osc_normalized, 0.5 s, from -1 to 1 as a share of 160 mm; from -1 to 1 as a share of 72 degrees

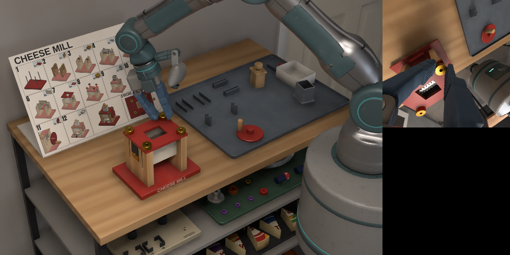R 472 316 158, -23 -25 -94, -62 -71 34, 24. Base. Camera -759 1073 1165, 67 -46 -59, -56 -83 1

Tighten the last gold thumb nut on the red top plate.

[-0.008, 0.006, 0.001, 0.002, 0.000, -0.114, 1.00, 0.000, 0.000, 0.000]
